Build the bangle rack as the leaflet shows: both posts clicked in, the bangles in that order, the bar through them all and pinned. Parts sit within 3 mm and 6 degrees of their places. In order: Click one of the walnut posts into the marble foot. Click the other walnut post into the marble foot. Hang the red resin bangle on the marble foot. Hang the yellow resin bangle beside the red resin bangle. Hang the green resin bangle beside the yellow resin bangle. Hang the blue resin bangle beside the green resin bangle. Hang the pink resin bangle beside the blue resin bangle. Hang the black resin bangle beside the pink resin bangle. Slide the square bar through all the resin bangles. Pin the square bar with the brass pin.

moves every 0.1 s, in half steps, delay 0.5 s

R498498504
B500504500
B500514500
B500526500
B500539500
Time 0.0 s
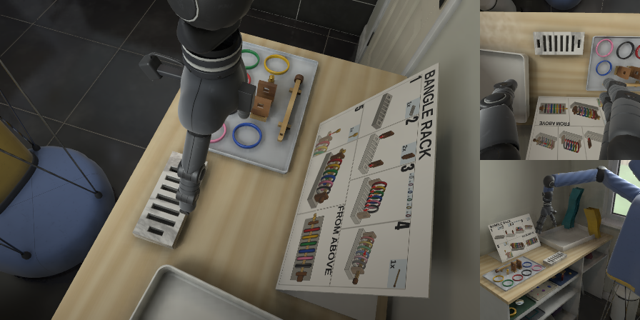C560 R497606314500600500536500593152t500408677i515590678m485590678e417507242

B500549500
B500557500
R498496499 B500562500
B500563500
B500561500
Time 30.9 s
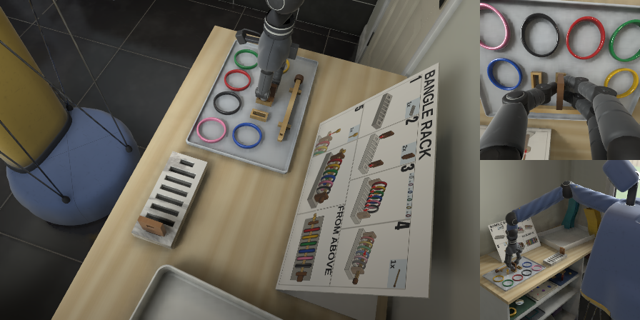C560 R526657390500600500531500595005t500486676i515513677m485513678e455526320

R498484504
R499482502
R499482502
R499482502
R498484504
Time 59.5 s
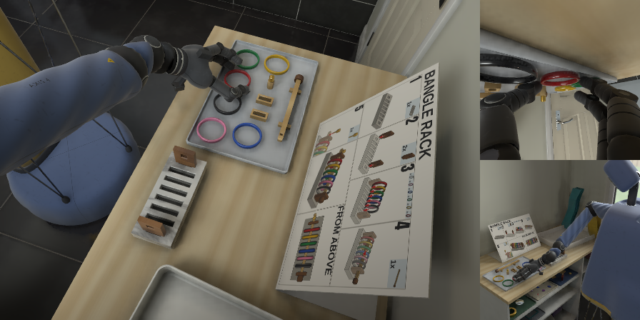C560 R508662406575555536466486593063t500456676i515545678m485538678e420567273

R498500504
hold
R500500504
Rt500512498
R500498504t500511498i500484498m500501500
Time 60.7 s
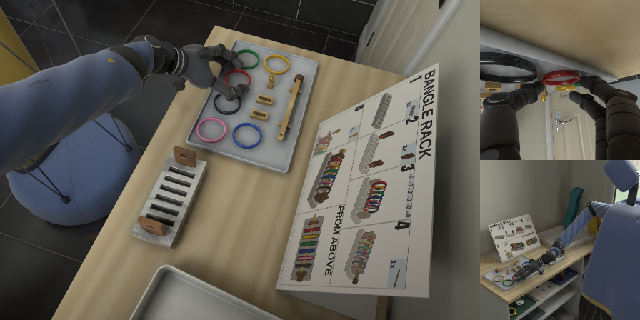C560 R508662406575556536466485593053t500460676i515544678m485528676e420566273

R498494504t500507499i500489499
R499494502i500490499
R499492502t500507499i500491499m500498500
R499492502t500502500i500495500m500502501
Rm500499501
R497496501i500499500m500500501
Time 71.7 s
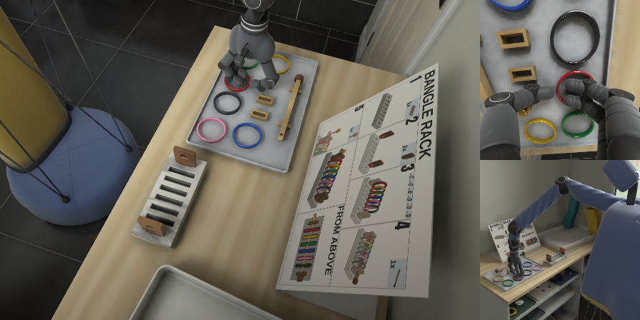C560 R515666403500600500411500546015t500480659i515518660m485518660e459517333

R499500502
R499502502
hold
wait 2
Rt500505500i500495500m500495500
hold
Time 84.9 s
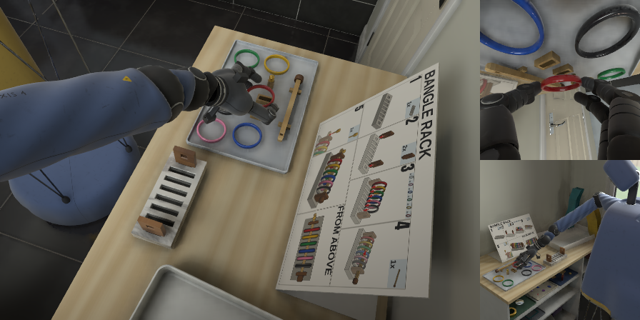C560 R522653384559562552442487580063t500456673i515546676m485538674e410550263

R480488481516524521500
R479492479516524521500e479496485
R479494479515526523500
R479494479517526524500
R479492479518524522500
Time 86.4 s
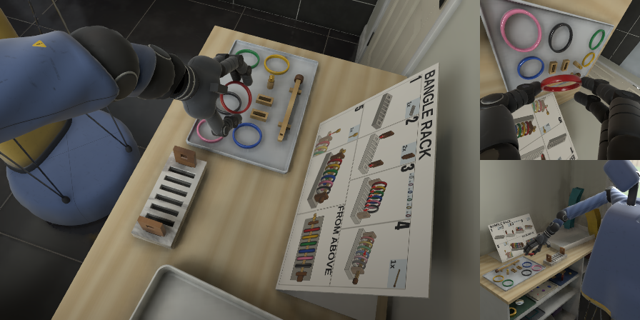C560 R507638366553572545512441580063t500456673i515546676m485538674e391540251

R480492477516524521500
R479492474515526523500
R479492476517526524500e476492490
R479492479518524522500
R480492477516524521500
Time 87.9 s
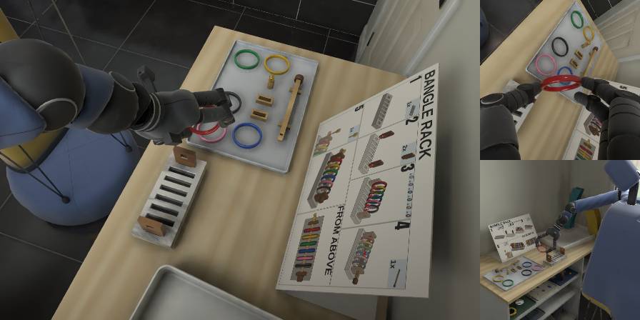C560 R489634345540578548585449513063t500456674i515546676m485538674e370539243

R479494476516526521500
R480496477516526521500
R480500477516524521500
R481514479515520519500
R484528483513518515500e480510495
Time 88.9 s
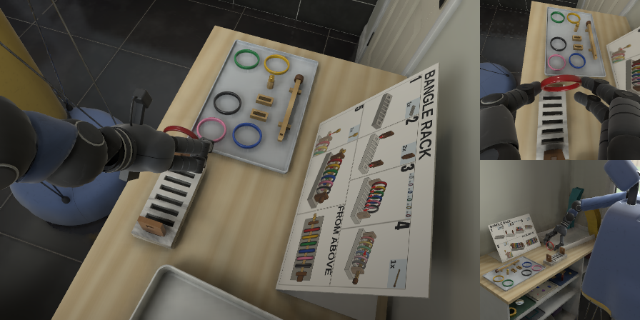C560 R478634332532576556591491461063t500456674i515546676m485538674e355542239

R498532504
R498522504
R501512503
R499504502498502499500
hold
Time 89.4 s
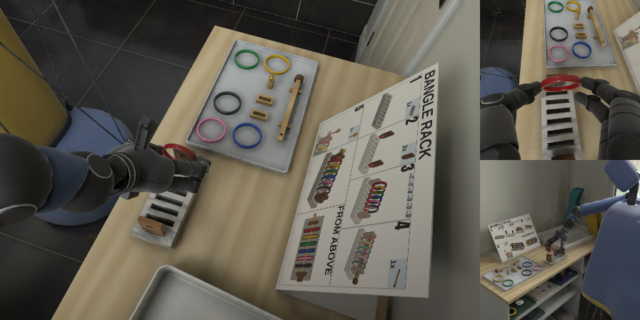C560 R477645331531576557590496457063t500456674i515546676m485538674e355546239

hold
hold
R498500504
hold
R496502504
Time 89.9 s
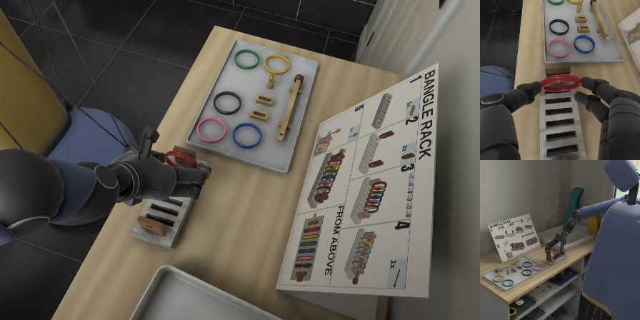C560 R477651331531576557590496456063t500456674i515546676m485538674e356549239

R494502504
R494506504
R496506504
R498508504
R499506502e502500501
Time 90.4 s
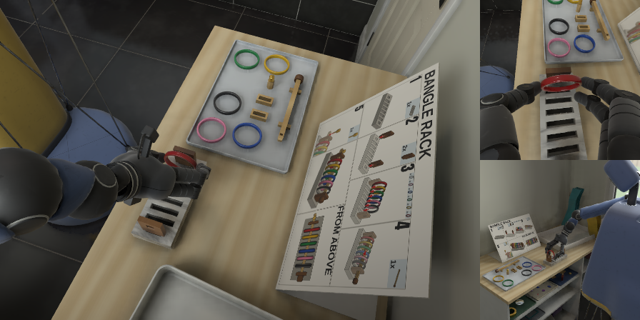C560 R477652331532576556590495456063t500456674i515546676m485538674e356549239

R499508502
R498508504
R498510504
R499506502
R499504502
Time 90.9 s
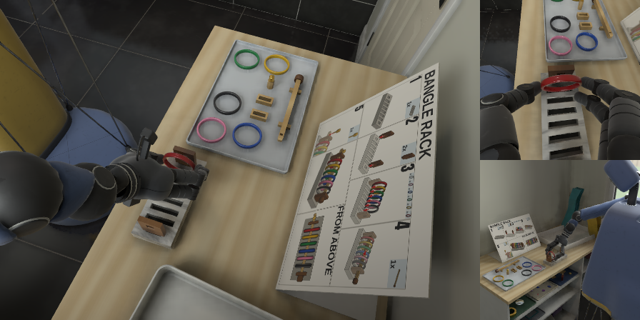C560 R476654331532576556590495456063t500456674i515546676m485538674e356550239

Ri500491498
hold
hold
hold
R497498501t500504499i500494499
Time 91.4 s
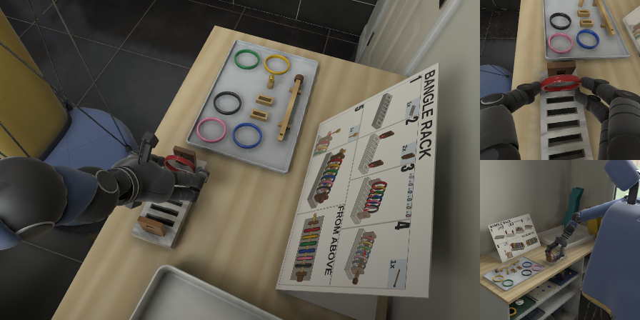C560 R476656331532576556590495456063t500456674i515546676m485538674e356551239

Rt500501500i500498500
Rt500499501i500501501m500501501
Rt500498503i500502503m500502504
Rt500498503i500502502m500503504
R498500504
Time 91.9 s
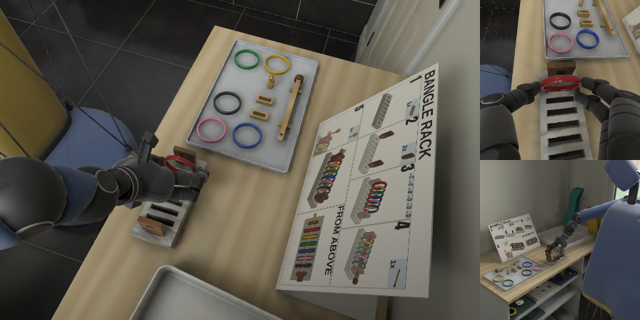C560 R476657331532576556590495456063t500456674i515545675m485538674e356551239

Rt500497501i500502501m500506503
R500502504t500494500i500505500m500514502
R500500504t500496500i500502501m500515503
Rt500495500i500504500m500522502
R499500502t500496500m500521501
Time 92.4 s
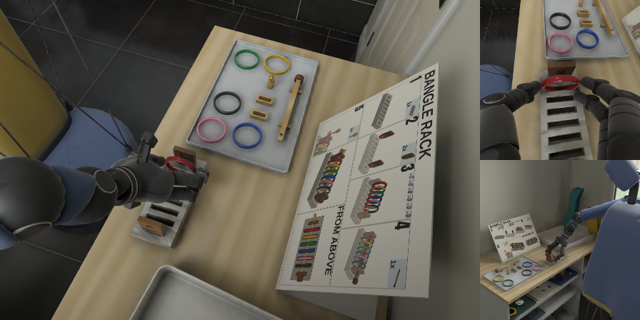C560 R476656331532576556590495456067t500454676i515548678m485537676e356551239

R499496502m500513500
R499488502m500499499
R499480502m500493500
R498474504
R500470504m500496500
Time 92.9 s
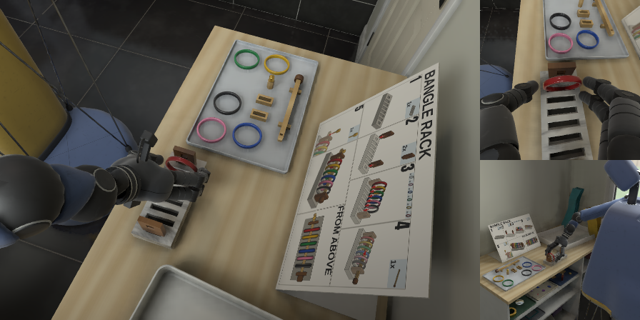C560 R476656331532576556590495456079t500448677i515551678m485548679e356551239

R501470503
R501476503
R501484503e501490498
hold
hold
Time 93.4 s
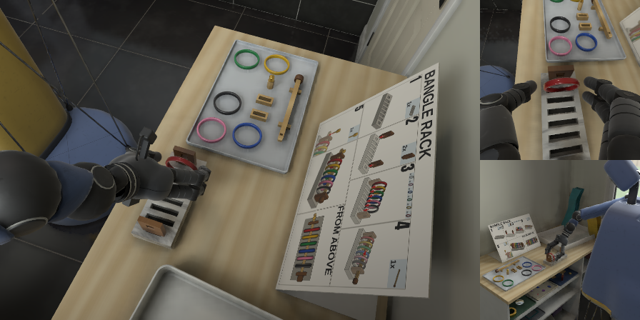C560 R476652331532576556590495456087t500445677i515553678m485555679e355550239

hold
hold
R499490502e500492500
R499480502
R499466502
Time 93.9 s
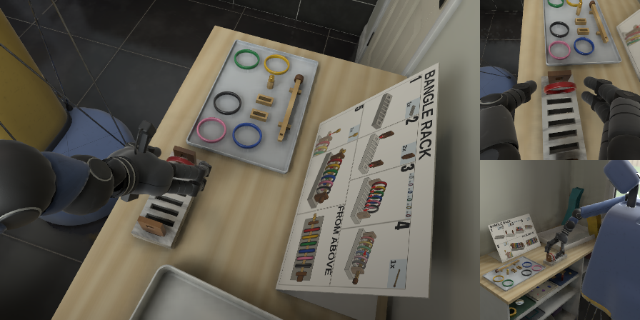C560 R477649331532576556590495456086t500445677i515553678m485553678e355548239

R497456505500498500500
R510444521496494500500t500503500i500497500m500498500
R521448542491488500500m500497500e552470513
R538468571485480499500t500505500i500495500m500495500
R549492589479474501500t500505500i500495500m500495500e631470541
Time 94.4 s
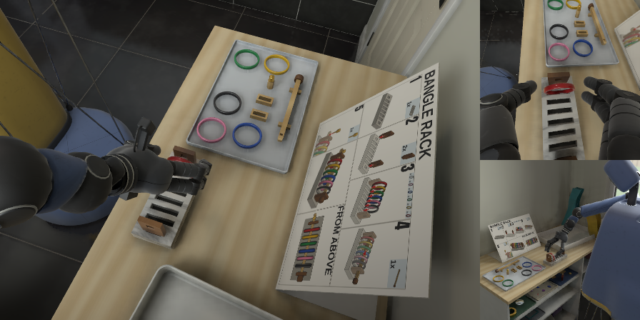C560 R477646331532576556590495456086t500445677i515553678m485553678e355545239

R554510597479470501500t500505499i500495499m500495499
R559506592478470500500t500505496i500495496m500495496e646472566
R555504590478472500500t500505494i500495494m500495494
R553508591478472500500t500505493i500495493m500495493e636468582
R551510590479472498500t500505492i500496492m500496492
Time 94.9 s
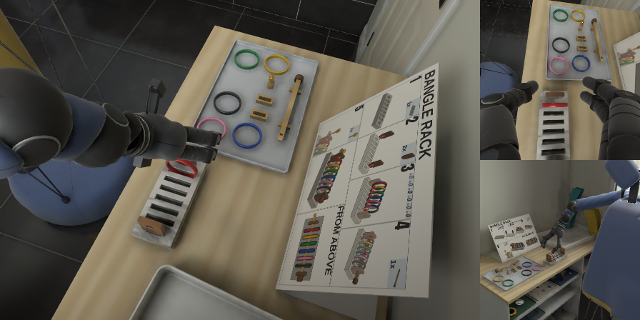C560 R481635339528579554593492464080t500448677i515551678m485551678e365539241

R553506591477472497500t500506491i500492488m500492488e626468601
R550506592476472499500t500508490i500496493m500496493
R550506592478472500500t500508493i500493494m500493494e615468618
R550506592479472498500t500506496
R551506590479472498500t500504499i500492498m500492498e597472632
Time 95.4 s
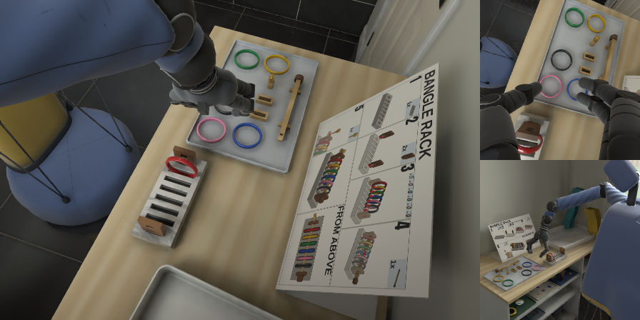C560 R496639363513589544599489492063t500456671i515542672m485542672e403532259

R549508589479472498500t500503500i500494499m500494499
R550506588479472498500t500504500i500494499m500494499
R547504589479474498500t500504501i500495500m500494500
R546508588479474498500t500506500i500495500m500495500
R542518581481476497500t500503500i500495500m500495500
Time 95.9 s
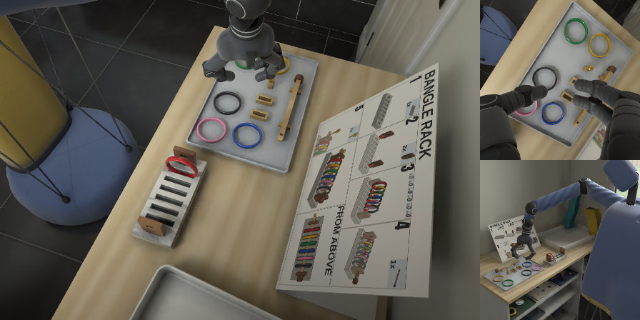C560 R512642388503597526597490524041t500468658i515532661m485532661e435523288

R535532573483480498500t500503500i500495500m500495500
R522544549487486498500t500502500i500496500m500496500
R510552525t500503500i500497500m500497500
R501552503t500504500
R496546498t500500499
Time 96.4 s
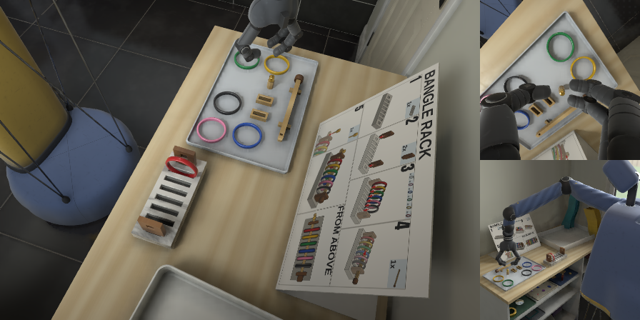C560 R525645411499600508587497549026t500475659i515523660m485523660e456518325

R498532499t500500499
R499520502t500500499i500499500m500499500
R499510502t500503499i500498499m500498499
Rt500501501i500500501m500500499
Rt500502501i500501500m500501500
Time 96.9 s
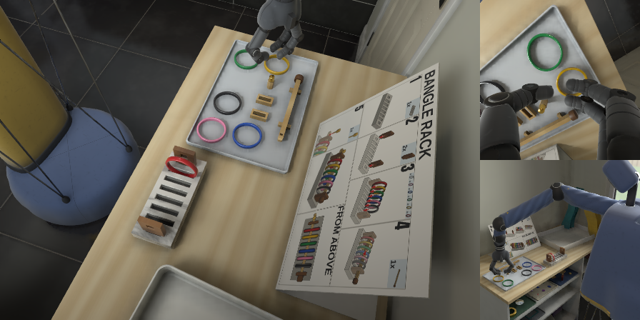C560 R530657419499600501583501556018t500479659i515519660m485518660e463525345

hold
hold
hold
R497500501
R496502500498498499500
R496508498e503502508
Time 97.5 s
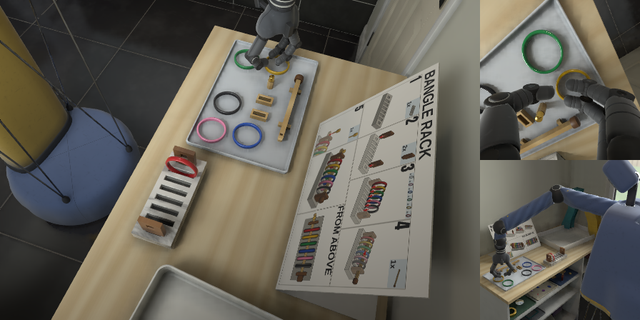C560 R530662419499600501583500556016t500480659i515518660m485518659e464529345

R496512498
R496514500498500499500
R497516501
R499512502
R497510501
R497506501
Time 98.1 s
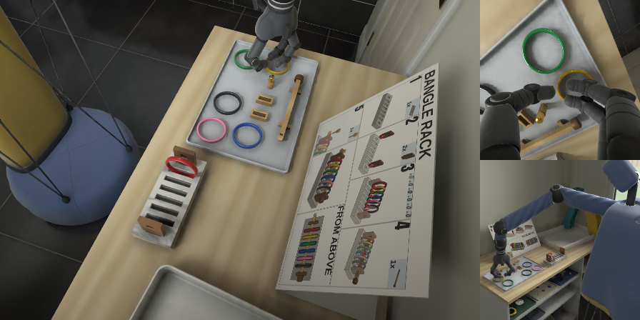C560 R529663418500600500583500556015t500481659i515519660m485518660e464529345

R499502502
hold
hold
hold
Rt500505500i500495500m500495500
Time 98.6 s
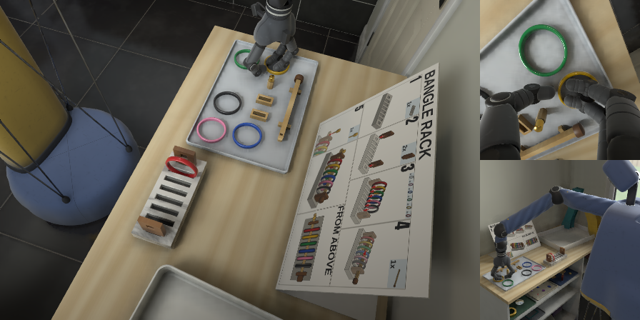C560 R529667418500600500583500557015t500481659i515519660m485518660e464531345

hold
Ri500495500m500495500
Rt500499500i500499500m500499500
Rt500500499i500499499m500499499
Rt500502498i500498499m500498499
hold
Ri500498499
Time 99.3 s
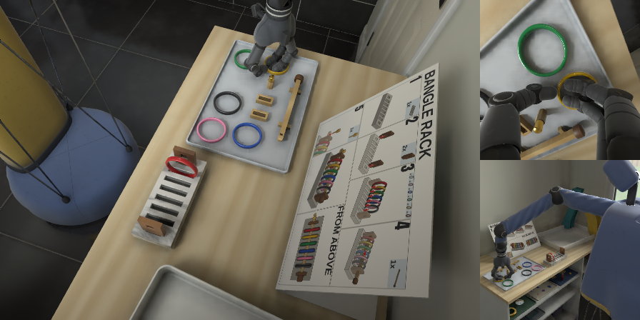C560 R529667418500600500583500557008t500484659i515515660m485515660e464532346

Rt500503499m500498499
hold
R497494501
R497492501
R499490502
R499486502
R501482503
R501482503
R500482500
R498482499
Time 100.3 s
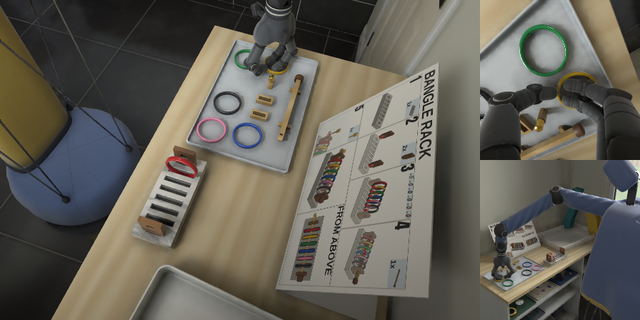C560 R529667418500600500583500557008t500485658i515515660m485515660e464531345

R499484502
R498488504
hold
hold
hold
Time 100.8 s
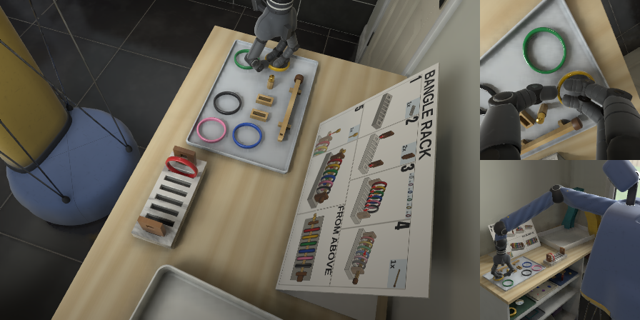C560 R529663418500600500583500556007t500485658i515515660m485515660e464529345

R497496501500496500500
R495490497500492500500
R490482493500484500500e496480494
R486476488500474500500
R483470485500468500500
R481468484500464500500
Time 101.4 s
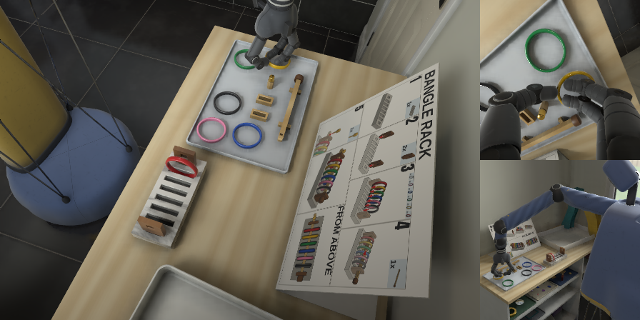C560 R529661418500600500582500557007t500485658i515515660m485515660e464528344

R482468482500462500500
R482468482499462502500e489462490
R483474480499462502500
R489480477499462502500
R494490472500464500500
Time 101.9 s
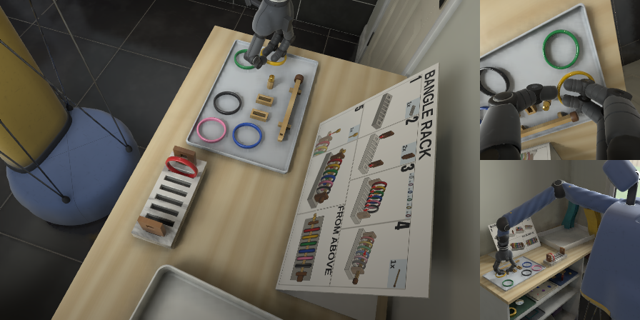C560 R526656415500600500568500573007t500485658i515515660m485515660e462522342

R500498469500464500500e494484490
R504504466499462502500
R505504467499462502500
R505504469500464500500
R503500468500464500500
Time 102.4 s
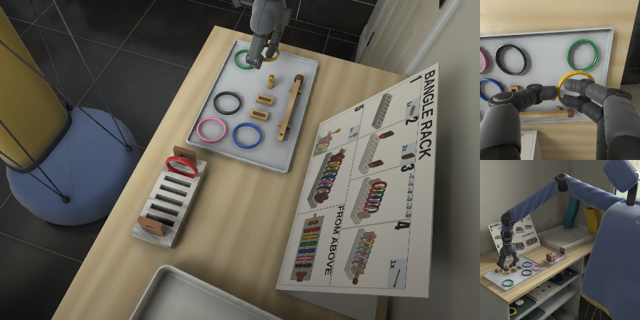C560 R522650409500600500538500592007t500485658i515515660m485515660e459512337

R504500466500462500500e495486493
R505502467500462500500
R505502467500462500500e496510478
R504504466500462500500
R505504462500462500500e496518473
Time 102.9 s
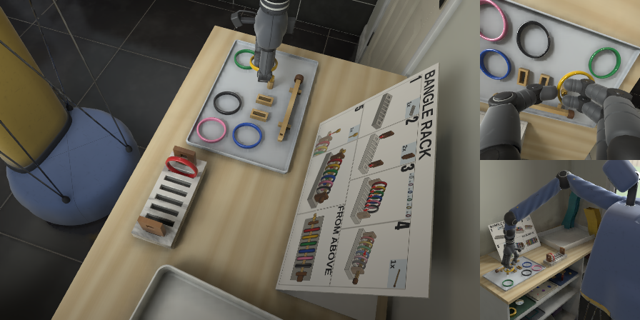C560 R523651400500600500505500600007t500485658i515515660m485515660e457507334

R506500465500464500500e495524470
R505502464498464499500
R505504467498462499500e496508485
R505508469500464500500e498518481
R503516472500470500500e498532477
